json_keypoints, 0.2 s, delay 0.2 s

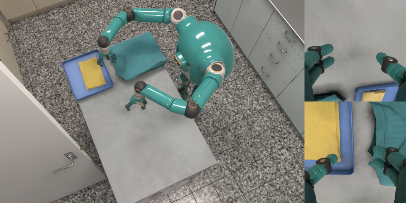R 591 -226 127, 5 1 -100, -100 0 -5, 58, tips 0 -38 146, 12 37 147, -12 37 146. L 557 163 163, 21 0 -98, 98 0 21, 69, tips 0 44 146, 12 -43 147, -12 -43 146. Base. Camera 742 827 1794, -17 -37 -92, -90 43 -1
{"right": {"points": [584.7, -227.1, 246.5, 630.1, -226.3, 128.8, 552.3, -226.5, 124.6], "thumb": [0.0, -38.2, 145.7], "index": [11.5, 36.8, 146.7], "middle": [-11.5, 36.9, 146.5]}, "left": {"points": [531.8, 162.9, 280.7, 600.5, 163.0, 172.6, 513.3, 162.8, 154.0], "thumb": [0.0, 43.5, 145.7], "index": [11.5, -42.9, 146.5], "middle": [-11.5, -42.7, 146.4]}, "base": [0.0, 0.0, 0.000]}

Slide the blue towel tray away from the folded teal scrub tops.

{"right": {"points": [599.3, -266.9, 217.3, 628.9, -267.1, 97.3, 570.1, -266.7, 97.2], "thumb": [0.0, -23.5, 142.7], "index": [11.5, 24.5, 145.2], "middle": [-11.5, 24.5, 145.0]}, "left": {"points": [531.9, 162.8, 280.7, 600.9, 163.0, 172.7, 513.1, 162.8, 154.0], "thumb": [0.0, 43.8, 145.7], "index": [11.5, -43.3, 146.5], "middle": [-11.5, -43.1, 146.4]}, "base": [0.1, 0.0, 0.000]}
